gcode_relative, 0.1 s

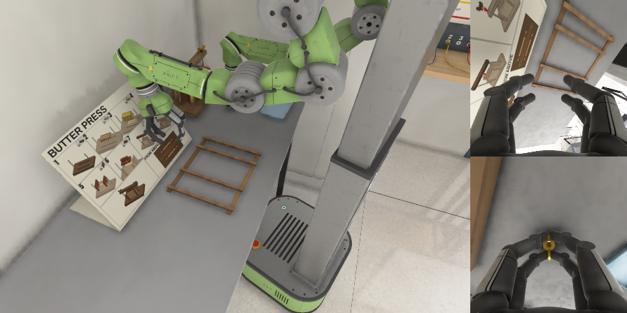R 435 -77 19, 0 1 -100, -68 -73 0, 0, tips 18 -6 145, 18 7 146, -18 7 146, -18 -6 146. L 375 308 160, -27 -7 -96, -78 -57 26, 46, tips 18 30 146, 18 -31 147, -18 -31 146, -18 31 146. Base. Camera -200 742 819, 41 -54 -74, -79 -61 0

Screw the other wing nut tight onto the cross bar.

T1 G91 G1 X0.0 Y0.0 Z1.0
T2 G91 G1 X0.0 Y0.0 Z0.0 A0.0 B0.0 C0.0 S45.7
